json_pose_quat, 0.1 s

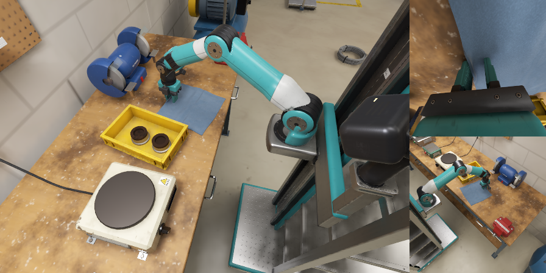R 780 -265 898, 0 0 -100, -99 17 0, 26. Camera 416 463 1644, 16 -58 -80, -97 -25 -1
{"arm": {"position": [0.780, -0.265, 0.898], "rotation": [0.000, 0.645, -0.764, -0.002], "gripper": 0.026}}

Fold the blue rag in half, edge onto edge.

{"arm": {"position": [0.780, -0.265, 0.903]}}
